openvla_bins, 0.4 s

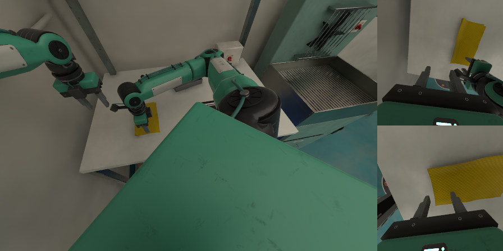R -208 0 630, 0 53 85, -24 -82 51, 53. L -348 -79 483, 0 53 85, 97 -20 13, 50. Camera 584, 0 -53 -85

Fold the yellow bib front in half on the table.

129 140 147 130 126 129 122 128 128 128 128 128 128 115
